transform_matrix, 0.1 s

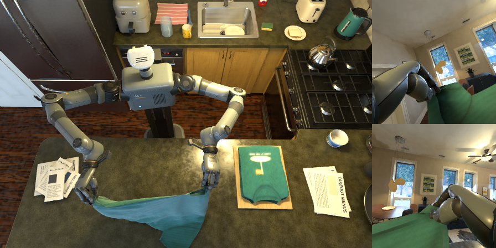R 691 -254 497, 80 22 -56, 58 -53 61, 0, tips 16 42 123, 24 50 125, 6 46 124, -14 43 56. L 690 208 488, 73 -30 -61, -66 -14 -73, 0, tips 8 -43 121, 23 -40 121, 6 -61 125, -13 -50 119. Base. Camera 882 112 1459, -45 5 -89, 14 99 -1
right matrix: 0.162 0.584 0.796 0.691 0.818 -0.531 0.222 -0.254 0.552 0.615 -0.564 0.497; gripper: 0.000; thumb: 0.016 0.042 0.123; index: 0.024 0.050 0.125; middle: 0.006 0.046 0.124; ring: -0.014 0.043 0.056
left matrix: -0.137 -0.665 0.735 0.690 -0.942 -0.141 -0.303 0.208 0.305 -0.734 -0.607 0.488; gripper: 0.000; thumb: 0.008 -0.043 0.121; index: 0.023 -0.040 0.121; middle: 0.006 -0.061 0.125; ring: -0.013 -0.050 0.119
base: 0.000 0.000 0.000

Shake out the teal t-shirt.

right matrix: 0.202 0.673 0.712 0.634 0.880 -0.443 0.169 -0.261 0.429 0.592 -0.682 0.451; thumb: 0.023 0.080 0.101; index: 0.022 0.028 0.114; middle: 0.006 0.028 0.112; ring: -0.013 0.042 0.057
left matrix: -0.143 -0.741 0.657 0.632 -0.962 -0.052 -0.267 0.202 0.232 -0.670 -0.705 0.442; thumb: 0.023 -0.077 0.102; index: 0.022 -0.025 0.112; middle: 0.006 -0.046 0.119; ring: -0.013 -0.048 0.118
